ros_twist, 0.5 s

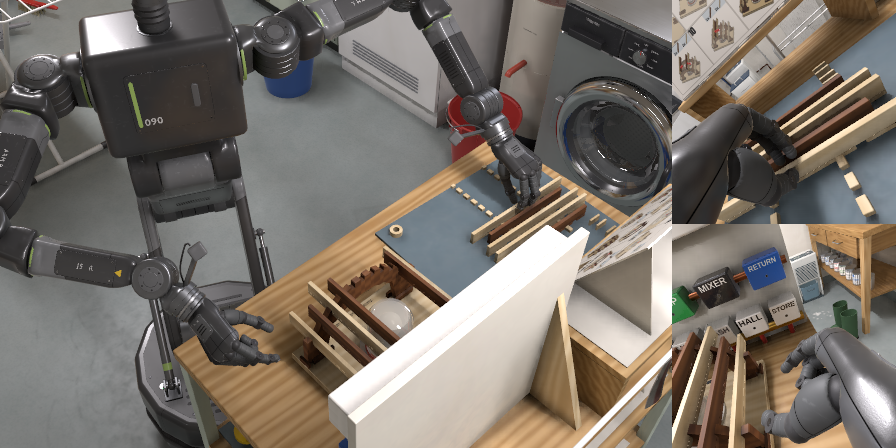R 555 77 1009, 4 82 -57, 100 -5 0, 30, tips 15 16 124, 15 78 126, 7 44 74, -10 40 66, -21 39 60. L 272 686 906, 24 10 -97, -89 -37 -26, 10, tips 15 -36 124, 23 -60 125, 6 -60 125, -10 -41 65, -21 -40 59. Base. Camera 1331 5 2107, -67 17 -72, 27 96 -2

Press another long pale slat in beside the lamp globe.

right_twist: {linear: {x: 0.000, y: 0.000, z: 0.000}, angular: {x: 0.00, y: 0.00, z: 0.00}}
right_gripper: {position: 0.030}
right_thumb: {thumb_x: 0.000, thumb_y: 0.000, thumb_z: 0.000}
right_index: {index_x: 0.000, index_y: 0.000, index_z: 0.000}
right_middle: {middle_x: 0.000, middle_y: 0.000, middle_z: 0.000}
right_ring: {ring_x: 0.000, ring_y: 0.000, ring_z: 0.000}
right_little: {little_x: 0.000, little_y: 0.000, little_z: 0.000}
left_twist: {linear: {x: -0.005, y: -0.003, z: -0.021}, angular: {x: 0.00, y: 0.00, z: 0.00}}
left_gripper: {position: 0.015}
left_thumb: {thumb_x: -0.001, thumb_y: 0.010, thumb_z: 0.004}
left_index: {index_x: 0.001, index_y: -0.002, index_z: 0.002}
left_middle: {middle_x: 0.002, middle_y: -0.002, middle_z: 0.003}
left_ring: {ring_x: 0.000, ring_y: 0.000, ring_z: 0.003}
left_little: {little_x: -0.001, little_y: 0.001, little_z: 0.001}
cmd_vel: {linear: {x: 0.000, y: 0.000}, angular: {z: 0.000}}
